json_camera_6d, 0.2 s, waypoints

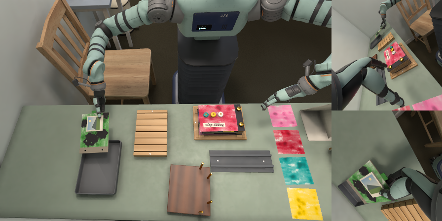R -280 26 891, 14 95 -29, -2 29 96, 1, tips 13 32 104, 20 47 105, 6 45 106. L 419 -27 794, 6 44 89, 96 -26 6, 81, tips 12 11 103, 20 -88 105, 5 -90 105. Base. Camera 883, -5 -45 -89
{"right": {"position": [-0.280, 0.026, 0.891], "rotation": [-0.989, 0.132, -0.060, -0.019, 0.293, 0.956], "gripper": 0.001, "thumb": [0.013, 0.032, 0.104], "index": [0.020, 0.047, 0.105], "middle": [0.006, 0.045, 0.106]}, "left": {"position": [0.419, -0.027, 0.794], "rotation": [-0.257, -0.858, 0.445, 0.964, -0.257, 0.061], "gripper": 0.081, "thumb": [0.012, 0.011, 0.103], "index": [0.020, -0.088, 0.105], "middle": [0.005, -0.090, 0.105]}, "base": [0.000, 0.000, 0.000]}

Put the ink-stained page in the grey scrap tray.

{"right": {"position": [-0.265, 0.062, 0.873], "rotation": [-0.992, 0.101, -0.069, -0.041, 0.255, 0.966], "gripper": 0.000, "thumb": [0.012, 0.047, 0.098], "index": [0.019, 0.040, 0.102], "middle": [0.004, 0.037, 0.101]}, "left": {"position": [0.419, -0.027, 0.794], "rotation": [-0.257, -0.859, 0.444, 0.965, -0.257, 0.062], "gripper": 0.081, "thumb": [0.012, 0.010, 0.103], "index": [0.020, -0.090, 0.105], "middle": [0.005, -0.090, 0.105]}, "base": [0.000, 0.000, 0.000]}
